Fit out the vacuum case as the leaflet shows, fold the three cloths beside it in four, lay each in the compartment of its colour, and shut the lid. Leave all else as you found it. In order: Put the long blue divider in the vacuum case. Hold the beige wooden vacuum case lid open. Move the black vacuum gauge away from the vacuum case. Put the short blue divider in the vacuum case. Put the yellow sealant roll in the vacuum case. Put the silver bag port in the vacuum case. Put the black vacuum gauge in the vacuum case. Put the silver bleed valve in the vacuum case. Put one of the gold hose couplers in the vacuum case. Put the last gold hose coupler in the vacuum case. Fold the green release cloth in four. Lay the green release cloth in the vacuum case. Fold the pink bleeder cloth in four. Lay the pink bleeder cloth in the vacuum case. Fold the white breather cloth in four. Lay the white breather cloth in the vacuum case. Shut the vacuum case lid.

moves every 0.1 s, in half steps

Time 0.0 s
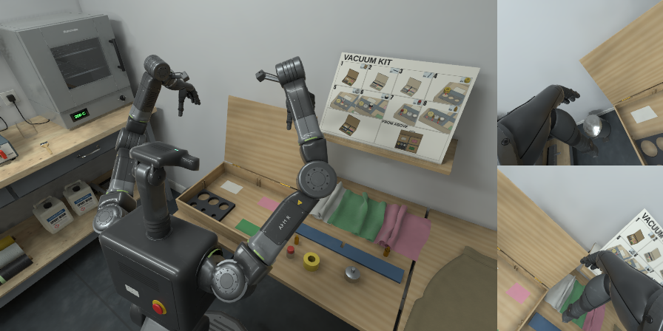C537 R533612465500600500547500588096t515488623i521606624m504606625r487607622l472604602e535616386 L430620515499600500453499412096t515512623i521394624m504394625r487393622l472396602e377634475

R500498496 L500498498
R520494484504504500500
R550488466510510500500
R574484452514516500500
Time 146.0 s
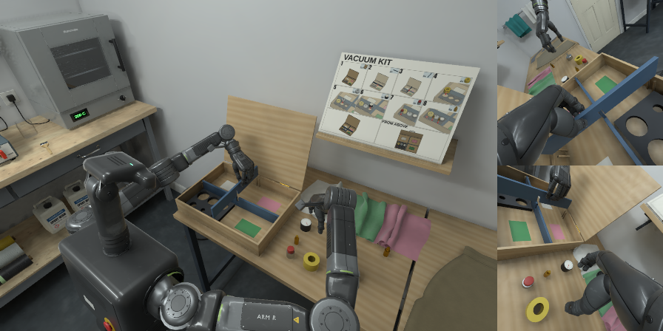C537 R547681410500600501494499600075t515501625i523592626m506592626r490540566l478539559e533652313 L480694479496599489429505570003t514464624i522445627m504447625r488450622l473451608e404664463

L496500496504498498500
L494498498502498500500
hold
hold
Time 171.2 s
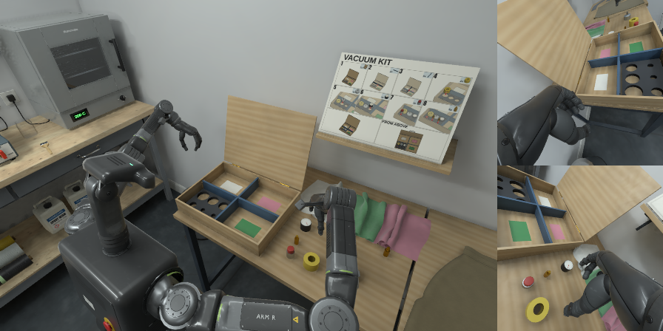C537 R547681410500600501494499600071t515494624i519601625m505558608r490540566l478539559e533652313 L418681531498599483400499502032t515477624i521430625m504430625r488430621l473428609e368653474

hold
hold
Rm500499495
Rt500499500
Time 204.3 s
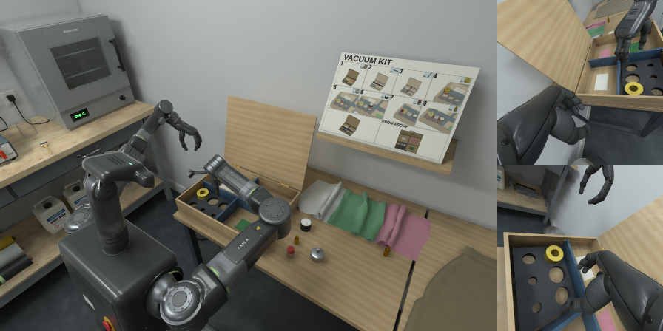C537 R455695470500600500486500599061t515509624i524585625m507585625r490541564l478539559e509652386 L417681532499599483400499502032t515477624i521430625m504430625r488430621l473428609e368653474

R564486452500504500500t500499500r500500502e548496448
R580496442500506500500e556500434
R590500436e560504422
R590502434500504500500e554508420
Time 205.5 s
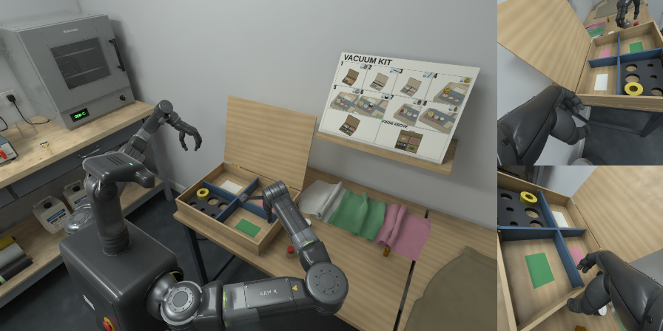C537 R509695432500600501497499600062t515508624i524585625m507586625r490541565l478539559e534656335 L417681531498599483400499502032t515477624i521430625m504430625r488430621l473428609e368653474

R588500436498504500500
R588500436498506500500
R590500436e496502428
R590500436500504498500
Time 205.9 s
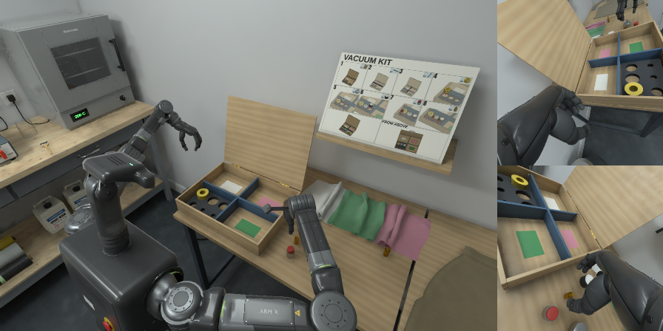C537 R528695419500600500500500600062t515508624i524585625m507586625r490541565l478539559e534658319 L418681531498599483400499502032t515477624i521430625m504430625r488430621l473428609e368653474

R590500436500506498500
R582504438
R566514450500504500500
R548526464500502500500
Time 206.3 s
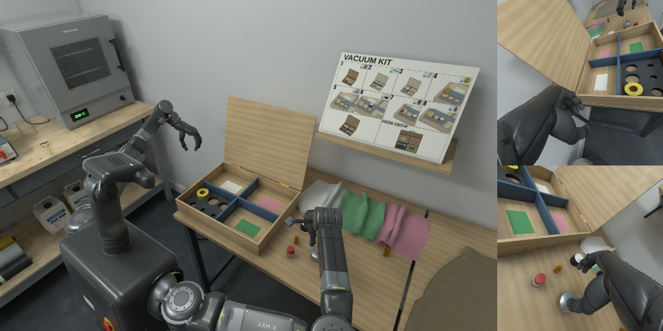C537 R543698407500600501503499600062t515508624i524585625m507586625r490541565l478539559e532660307 L418681531498599483400499502032t515477624i521430625m504430625r488430621l473428609e368653474

R540534472
R534530474
R520520482
hold
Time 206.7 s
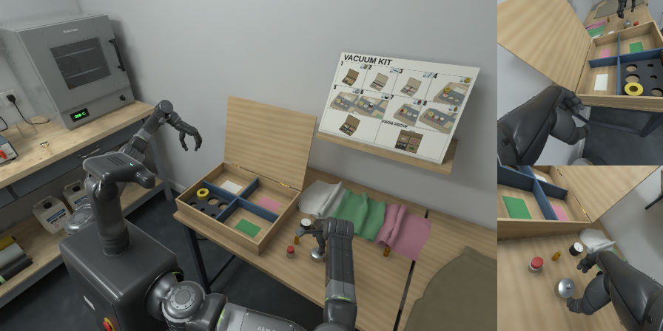C537 R549703403500600501503499600062t515508624i524585625m507586625r490541565l478539559e531662303 L418681531498599483400499502032t515477624i521430625m504430625r488430621l473428609e368653474

hold
hold
hold
hold
R496496502
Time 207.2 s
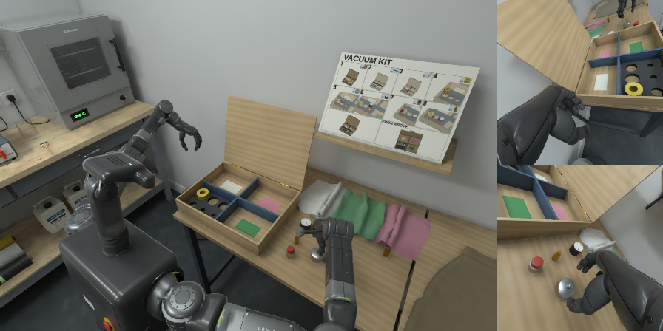C537 R549703403500600500503500600062t515508624i524585625m507586625r490541565l478539559e531662303 L418681531498599483400499502032t515477624i521430625m504430625r488430621l473428609e368653474

R494496502
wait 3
Ri500501500
Rt500497501i499505501m499492498
Rt500490501i496512501m498477488
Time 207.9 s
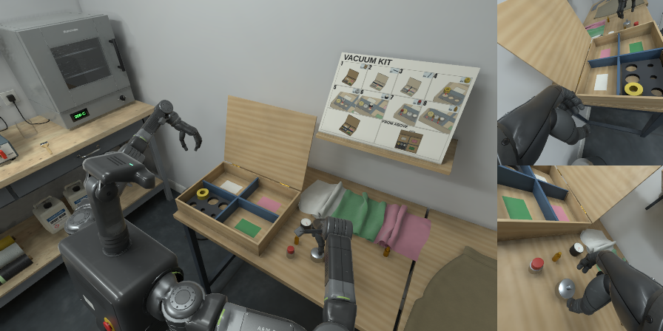C537 R549703403500600500503500600063t515508624i523587626m506584625r490541565l478539559e531662304 L418681531498599483400499502032t515477624i521430625m504430625r488430621l473428609e368653474

Rt500484500i494516499m499461466
Rt500483498i493514497m500467458
Rm501482467
hold
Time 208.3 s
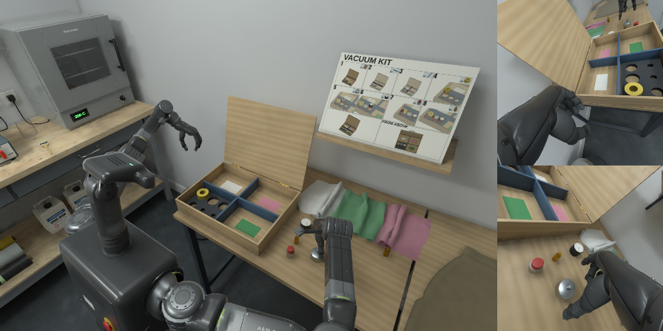C537 R549703403500600500503500600069t515490623i516604624m505544583r490541565l478539559e531662303 L418681531498599483400499502032t515477624i521430625m504430625r488430621l473428609e368653474

Ri499502500m501498493
Rm501500495
Rm500500496
hold
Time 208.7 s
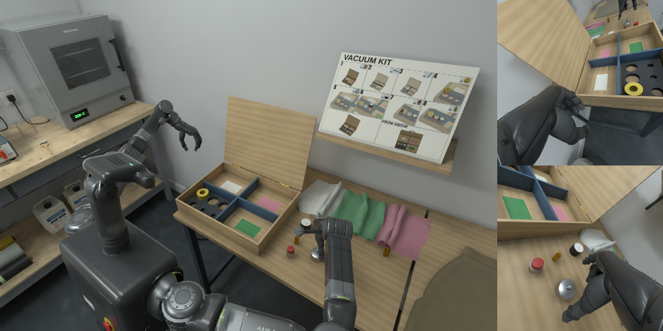C537 R549703403500600500503500600072t515488623i515606624m506543575r490541565l478539559e531662303 L418681531498599483400499502032t515477624i521430625m504430625r488430621l473428609e368653474

hold
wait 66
R500508500t500505501i500495501
R502520500t500512502i500487502
R504528500500498500500t500516501i500483501
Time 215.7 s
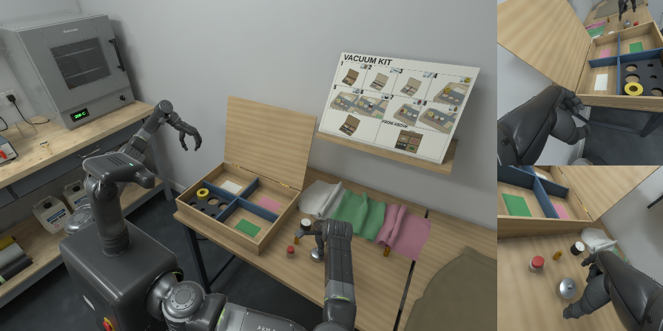C537 R549706403500600500503500600060t515495624i515597625m506543575r490541565l478539559e531662304 L418681531498599483400499502032t515477624i521430625m504430625r488430621l473428609e368653474

R504526500t500514501i500486501
R500522500t500511500i500488500
R498518500t500511500i500487500
R498518498t500513500i500489500
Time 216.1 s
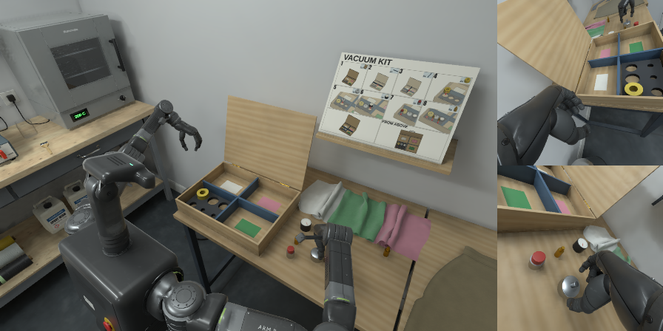C537 R550711404500600500502500600035t515511625i515580625m506543575r490541565l478539559e531663304 L418681531498599483400499502032t515477624i521430625m504430625r488430621l473428609e368653474

R498516498t500511500i500488500
R498508500t500509500i500489500
R498502500t500509500i500495500
Rt500508500i500495500
